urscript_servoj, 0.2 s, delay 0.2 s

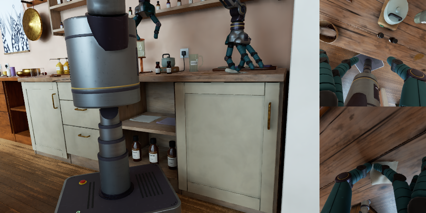R joints -28 77 -28 61 13 52 87, 821 73 930, -1 3 -100, 24 -97 -3, 6, tips 0 -19 232, 37 164 207, 0 15 234, -37 160 210. L joints -79 14 -121 135 -4 38 116, 335 476 1187, 1 1 -100, 90 -43 1, 104, tips 0 68 232, 37 -160 210, 0 -65 234, -37 -164 207. Torso joints 242. Camera -14 -1203 992, 24 95 -20, 97 -25 -5
servoj([-0.4886, 1.3424, -0.4845, 1.0573, 0.2254, 0.9054, 1.5233]) # right
rq_move(248) # right
set_thumb([0.000, -0.019, 0.232]) # right
set_index([0.037, 0.164, 0.207]) # right
set_middle([0.000, 0.015, 0.234]) # right
set_ring([-0.037, 0.160, 0.210]) # right
servoj([-1.3712, 0.2494, -2.1059, 2.3575, -0.0699, 0.6652, 2.0258]) # left
rq_move(123) # left
set_thumb([0.000, 0.068, 0.232]) # left
set_index([0.037, -0.160, 0.210]) # left
set_middle([0.000, -0.065, 0.234]) # left
set_ring([-0.037, -0.164, 0.207]) # left
set_torso([0.242])

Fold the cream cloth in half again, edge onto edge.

servoj([-0.4810, 1.3425, -0.4828, 1.0562, 0.2257, 0.9048, 1.5170]) # right
rq_move(254) # right
set_thumb([0.000, -0.010, 0.232]) # right
set_index([0.037, 0.164, 0.206]) # right
set_middle([0.000, 0.007, 0.235]) # right
set_ring([-0.037, 0.165, 0.206]) # right
servoj([-1.3702, 0.2491, -2.1043, 2.3570, -0.0708, 0.6654, 2.0271]) # left
set_index([0.037, -0.165, 0.205]) # left
set_ring([-0.037, -0.163, 0.207]) # left
